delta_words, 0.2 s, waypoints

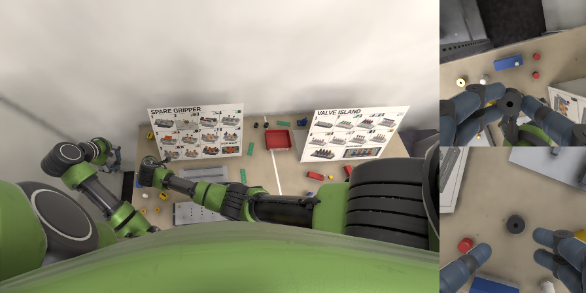R -286 892 243, 0 100 0, 50 0 -86, 40, tips 0 -29 146, 12 28 147, -12 27 147. L -401 713 239, 0 100 -1, 26 1 97, 14, tips 0 15 145, 12 -15 147, -12 -15 146. Base. Head -4 67. Camera 965, 0 92 39, 100 0 0

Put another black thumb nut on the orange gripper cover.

R right 6 down 27 away 1 cw 1 tipright 1 open 1t500500500i500500500m500500500 L right 0 close 14t500486495i500514495m500510497 B500500500
